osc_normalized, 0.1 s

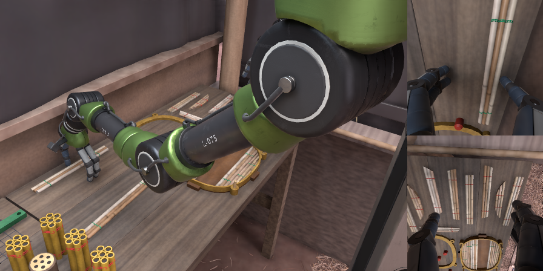R 362 -639 162, 0 0 -100, -100 0 0, 126, tips 0 -75 146, 12 74 147, -12 74 147. L 709 -26 18, -2 0 -100, 99 -15 -2, 90, tips 0 55 146, 12 -54 147, -12 -52 146. Base. Camera 52 601 675, 34 -78 -53, -90 -43 5

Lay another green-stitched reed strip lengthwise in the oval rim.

[0.000, 0.000, 0.000, 0.000, 0.000, 0.000, -1.00, 0.000, 0.000, 0.000, 0.000, 0.000, 0.000, 0.000, 0.000, 0.000, -0.006, 0.001, -0.002, 0.000, 0.000, 0.000, -0.11, 0.000, -0.023, 0.000, 0.000, 0.025, 0.000, 0.000, 0.023, 0.000, 0.000, 0.000, 0.000]
